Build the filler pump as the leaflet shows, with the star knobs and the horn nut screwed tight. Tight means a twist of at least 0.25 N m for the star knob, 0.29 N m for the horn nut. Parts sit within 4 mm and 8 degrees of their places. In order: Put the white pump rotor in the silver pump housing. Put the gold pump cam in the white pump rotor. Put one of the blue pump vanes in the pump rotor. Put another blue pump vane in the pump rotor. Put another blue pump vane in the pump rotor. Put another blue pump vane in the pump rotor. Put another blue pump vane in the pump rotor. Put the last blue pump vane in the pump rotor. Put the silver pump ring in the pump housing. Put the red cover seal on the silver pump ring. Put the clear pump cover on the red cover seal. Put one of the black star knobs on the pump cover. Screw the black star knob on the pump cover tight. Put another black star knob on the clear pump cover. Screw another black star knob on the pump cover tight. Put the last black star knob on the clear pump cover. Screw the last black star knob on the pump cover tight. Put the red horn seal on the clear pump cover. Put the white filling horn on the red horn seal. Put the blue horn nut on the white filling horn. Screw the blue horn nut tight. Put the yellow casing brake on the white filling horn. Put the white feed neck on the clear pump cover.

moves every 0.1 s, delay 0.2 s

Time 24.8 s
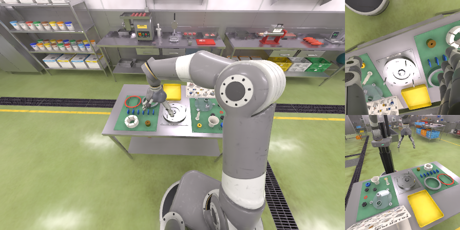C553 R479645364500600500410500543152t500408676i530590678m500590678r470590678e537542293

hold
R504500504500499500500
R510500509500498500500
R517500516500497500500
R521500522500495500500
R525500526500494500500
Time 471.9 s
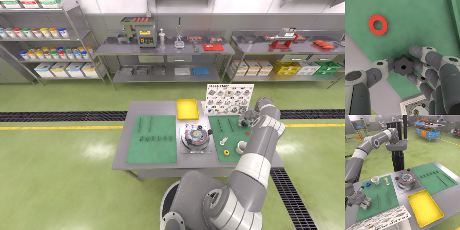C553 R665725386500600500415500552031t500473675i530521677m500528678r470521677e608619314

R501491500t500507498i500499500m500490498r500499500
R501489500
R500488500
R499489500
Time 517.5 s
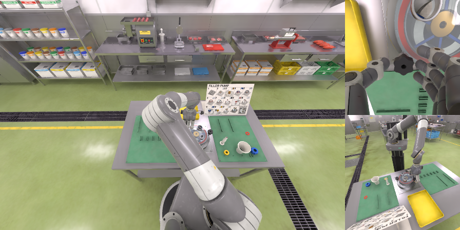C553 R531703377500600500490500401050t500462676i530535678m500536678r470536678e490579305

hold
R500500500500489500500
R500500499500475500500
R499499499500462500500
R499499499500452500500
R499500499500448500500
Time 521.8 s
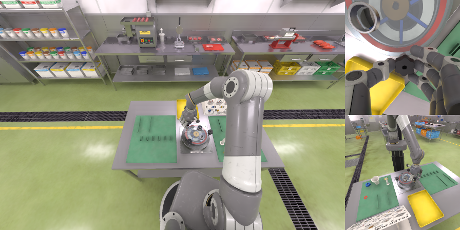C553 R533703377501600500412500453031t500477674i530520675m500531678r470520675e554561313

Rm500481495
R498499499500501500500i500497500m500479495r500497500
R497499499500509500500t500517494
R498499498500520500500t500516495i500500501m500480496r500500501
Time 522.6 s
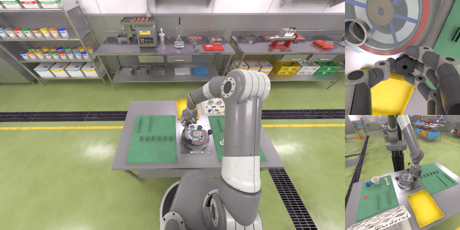C553 R533703376500600499400500496030t500477675i530514675m500531679r470515675e550560313

R498500498500547500500t500507498i500504501m500488497r500504501
R498500498500545500500t500507498m500487497
R498500498500537500500t500508497
R499500499500528500500t500509497m500486496
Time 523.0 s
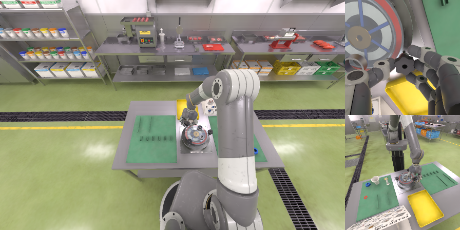C553 R532703375500600499416500554032t500475675i530518676m500531679r470519676e543559312

R499500499500516500500
Rt500511496i500499500m500485496r500499500
hold
hold
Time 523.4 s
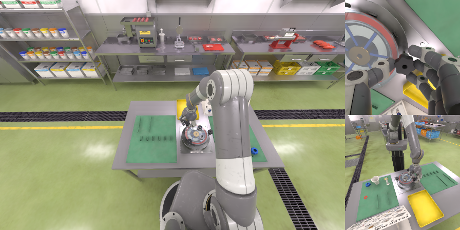C553 R532703374500600499437500578033t500475675i530519676m500531679r470519676e539558311

R500500500500504499500
R500500500500506499500
R500500500500507500500
R500500500500506500500
R500500500500504500500
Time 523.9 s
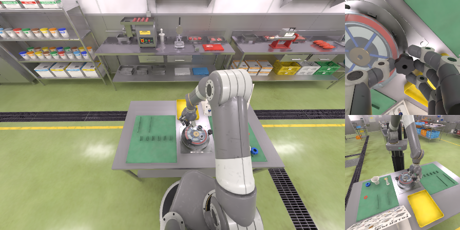C553 R532703374500600499440501580033t500475675i530518676m500531679r470518676e538558311

Rt500510497m500486497
hold
hold
Rm500485496
hold
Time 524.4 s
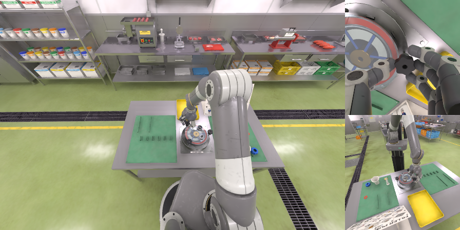C553 R532703374500600500443500582033t500475675i530518676m500531679r470518676e538558311

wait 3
R500500500500504500500
R500500500500507500500
R500500500500507499500
R500500500500506499500
R500500500500505500500
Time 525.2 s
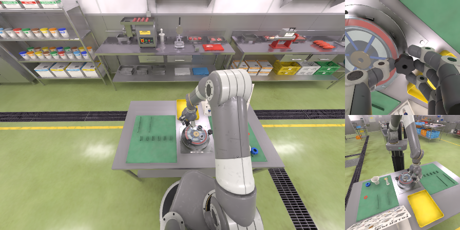C553 R532703374500600500447500585033t500475675i530518676m500531679r470518676e537558311

hold
hold
Rt500505498m500493498
Rt500499500m500499500
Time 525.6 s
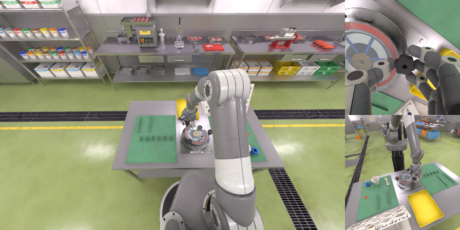C553 R532703374500600500450500587033t500475675i530518676m500532679r470518676e537558311

Rt500498500i500502500m500501500r500502500
Rt500497500i500503500m500502500r500503500
Rt500497500i500505500m500504500r500505500
R500500500t500492500i500511501m500507499r500511501
Rt500490500i500514501m500508499r500514501
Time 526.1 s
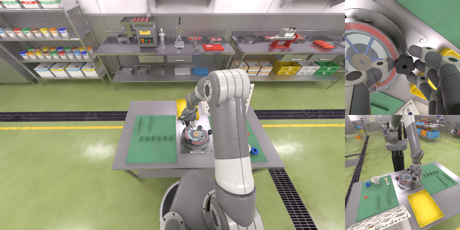C553 R532703374500600500451500587039t500472676i530521676m500535679r470521676e537558311

Ri500512501m500503499r500511501
Rm500498500r500507501
Ri500504501m500496500
hold
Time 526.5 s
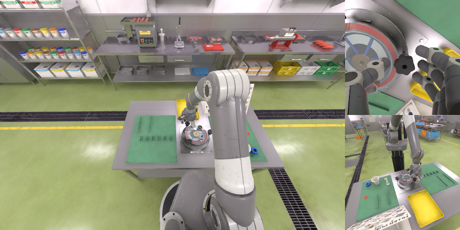C553 R532703374500600500451500587054t500462676i530534677m500540678r470534677e537558311

hold
R500494500r500501500
R500488500
R502483499
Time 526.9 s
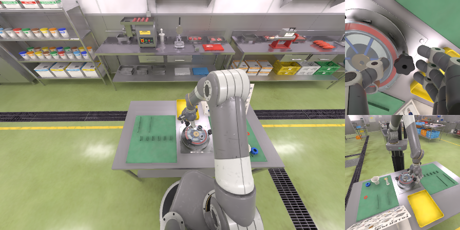C553 R532702374500600500452500587052t500462676i530536678m500537678r470536678e537558310

R504481499
R507480500
R511481499
R515482499
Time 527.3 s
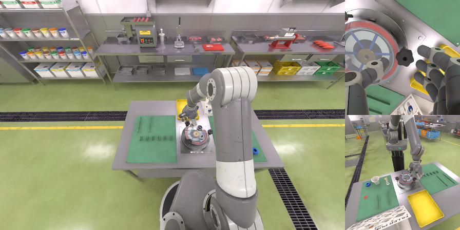C553 R533694374500600500451500587052t500462676i530536678m500537678r470536678e538553306

R519485498
R521488499
R520490500
R517492500
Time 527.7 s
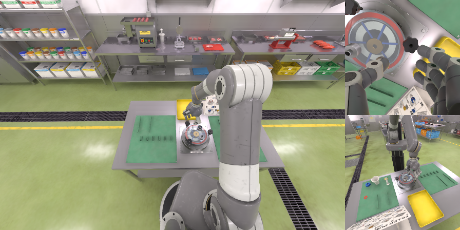C553 R541687374500600500451500587052t500462676i530536678m500537678r470536678e542550303

R512494498
R506497498
R502499500
hold
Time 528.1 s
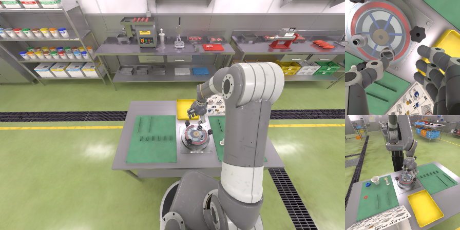C553 R547684373500600500451500587052t500462676i530536678m500537678r470536678e545548301

hold
Ri500501500r500501500
Rt500492503i500513502m500507502r500514503
Rt500475506i500537502m500525504r500541502
Rt500457503i500560495m500539502r500564493
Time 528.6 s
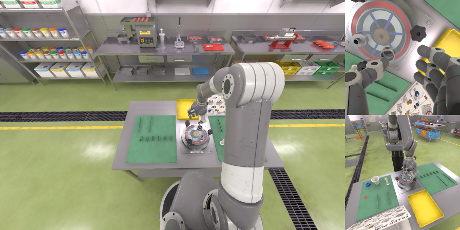C553 R547684373500600500451500587052t500461676i530537678m500537679r470537678e545548301

Rt500455497i500568481m500539498r500570477
Rt500470495i500543483m500530495r500544479
Rt500485496i500518489r500522485
Rt500491497i500511491r500509493
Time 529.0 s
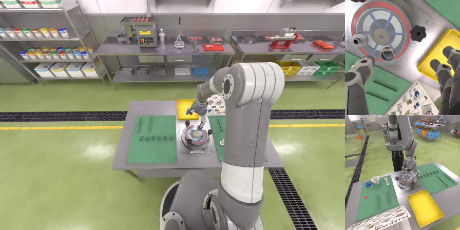C553 R547684373500600500451500587137t500419679i530607670m500579681r470611668e545548301

Rt500495498i500510492
R502500499t500502499m500496500
R509500499t500511500m500488500
R518500499500501500500t500511500m500488500
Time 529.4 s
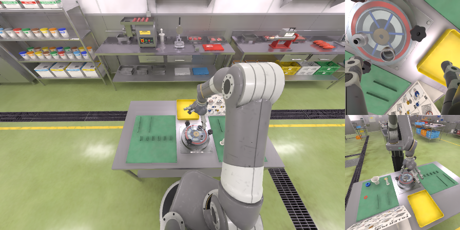C553 R547684373500600500451500587152t500408676i530623658m500590678r470625657e545548301

R527500498t500510500m500489500
R534500498500501500500t500508500m500489500
R539500497500502500500t500507500m500489500e514501500
R543500497500502500500t500506499m500489500
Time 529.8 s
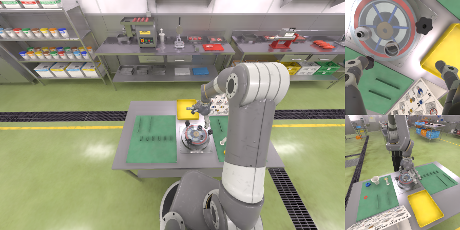C553 R556684373500600500452500588130t500421677i530625657m500575678r470625657e550548301

R544499497500502500500t500506499m500489500
R545499496500502500500t500507499m500488500
R545499497500502500500t500508500m500488500
R544500498500502500500t500509500m500488500
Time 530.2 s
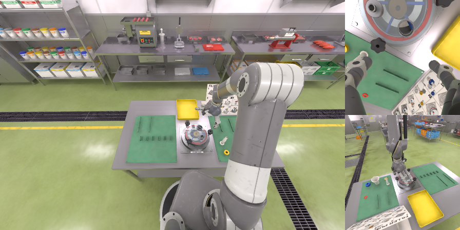C553 R575684371500600500455500589108t500429676i530625657m500561678r470625657e558549301

R544501498500502500500t500509500m500488495
R544501498500502499500t500509500m500488489
R545502498500502499500t500510500m500487483
R545503497500502500500t500510500m500491487
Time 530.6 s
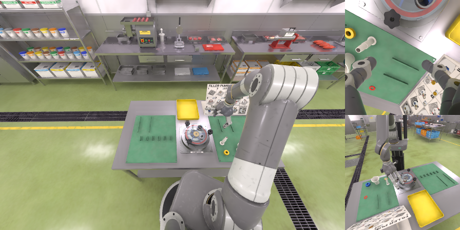C553 R594684370499600499458500591082t500438676i530625657m500544675r470625657e567551301

R546502497500502500500t500510499m500497493
R547502498500502500500t500511492m500499498
R546501497501502500500t500512487
R545500497501502499500t500512484
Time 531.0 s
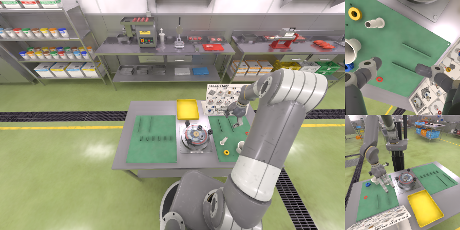C553 R614685369500600499460501592060t500450675i530625657m500534660r470625657e577556303

R545499497500502499500t500509492m500497499e517512503
R544500497500502500500t500506502i500497502m500489496r500497502
R544502497500502500500t500497503i500500499m500500501r500500499
R544505496500502499500t500500497i500501499m500502501r500501499
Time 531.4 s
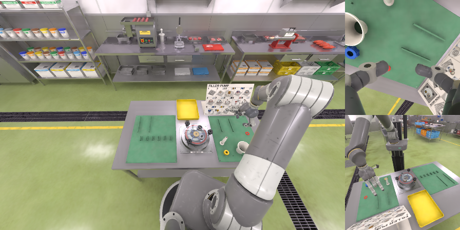C553 R635685367500600499463500593044t500465661i530624657m500532659r470624657e586561303

R541511497t500499496m500506502
R537519498501501500500t500501496
R533526498t500500498
R529530497
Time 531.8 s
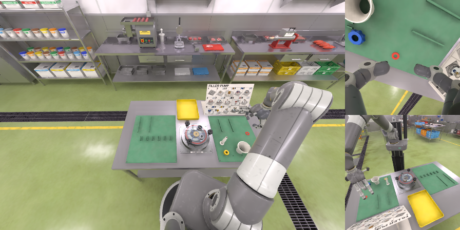C553 R653689366500600499465501594044t500465659i530625657m500532660r470625657e597571305

R521535498
R513538499
R506538500
R502536500
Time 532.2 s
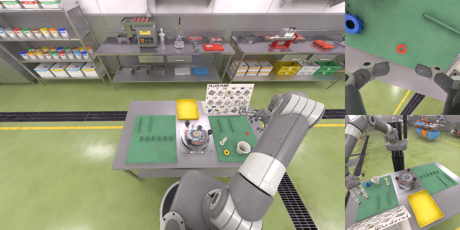C553 R664703365499600499466500594045t500465658i530625657m500533660r470625657e605585307

R500529501
R499521501
R500510501
R500503500
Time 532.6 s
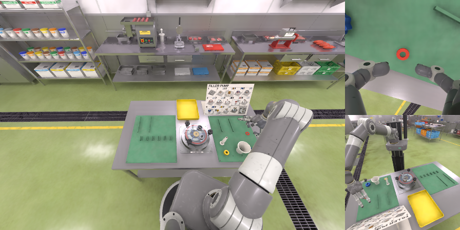C553 R665717365499600499466500594045t500465658i530625657m500533660r470625657e607592308

hold
hold
R500503500
R500508499
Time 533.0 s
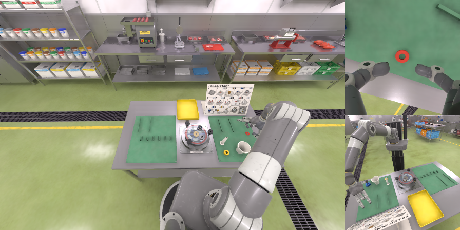C553 R665719365500600500466500594045t500465658i530625657m500533660r470625657e607593309

R500512499501500500500
R500514500
R500515500502500501500
R500515500
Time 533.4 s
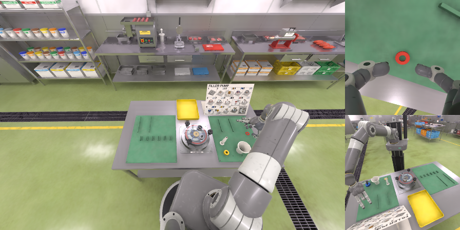C553 R665723365500600501466499594045t500465658i530625657m500533660r470625657e608596309

R500513499
R500509500501500500500
R500504500
hold
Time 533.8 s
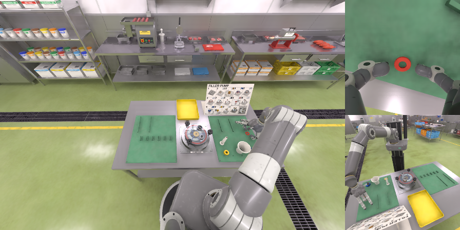C553 R665729365499600502466498594045t500465658i530625657m500533660r470625657e610600309

hold
hold
R500501501
hold
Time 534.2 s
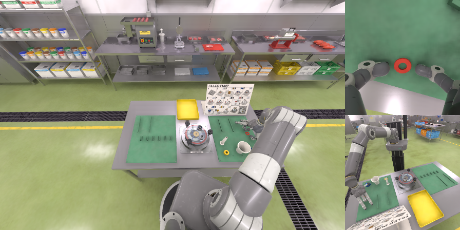C553 R665730365499600503466497594045t500465658i530625657m500533660r470625657e610600308

R500502500
R500503500
hold
R500502500
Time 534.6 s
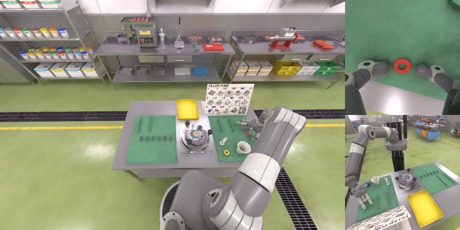C553 R666730365499600503466497594044t500465657i530625657m500533660r470625657e610601309

hold
hold
R500503500
Rt500499501
Rt500499502
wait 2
Rt500506501m500495500
hold
Rm500495500
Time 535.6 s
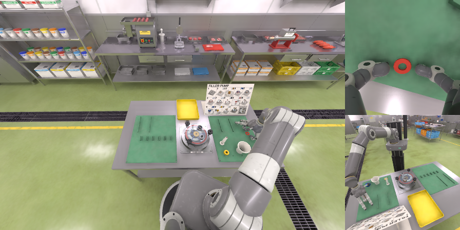C553 R666731365499600502466497594044t500465657i530625657m500533660r470625657e610601309

Rt500504500m500495500
Rm500495500
Rm500495500
Rt500502501m500495500
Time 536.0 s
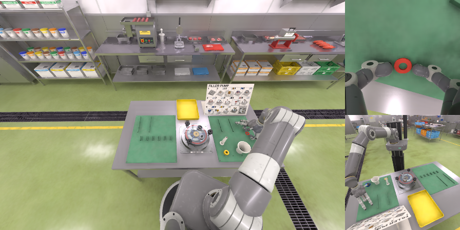C553 R666731365499600502466497594032t500471657i530625657m500526660r470625657e610601309

Rt500503501m500495500
Rt500503501m500495500
Rt500499501m500499500
Rt500501499i500498502m500497498r500498502
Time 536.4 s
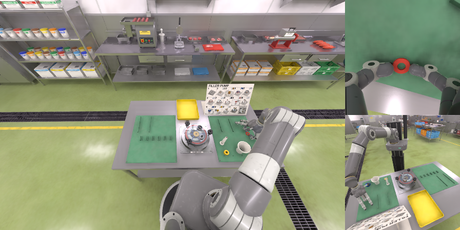C553 R666731365499600503466497594025t500473658i530625657m500521660r470625657e610601309

Rt500502499i500493506m500495497r500493506
Ri500493506r500493506
Rt500503500i500492506m500495498r500492506
Ri500492506r500492506
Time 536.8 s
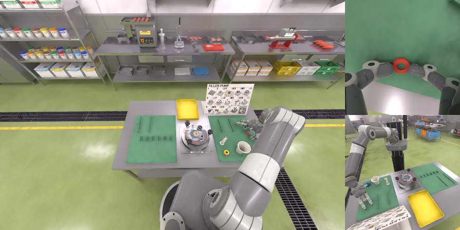C553 R666731365499600503466497594025t500472657i530619662m500521660r470619661e610601309

Ri500492506r500492506
Ri500492505r500492505
Ri500492505r500492505
Ri500492505r500492505
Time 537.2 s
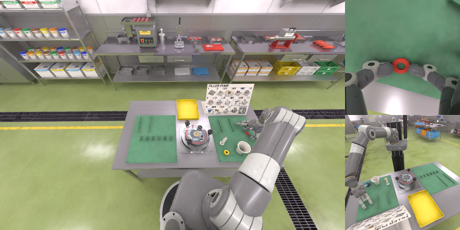C553 R666730365499600503466497594024t500472658i530613666m500520660r470613666e611601309

Ri500492505r500492505
hold
Ri500492505r500492505
hold
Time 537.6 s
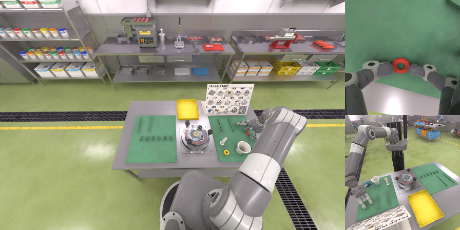C553 R666730366498600504466495594024t500472658i530610668m500520660r470610668e611601308

hold
R500502497
R500499497
R500497498t500504498i500493504r500493504
R500495499
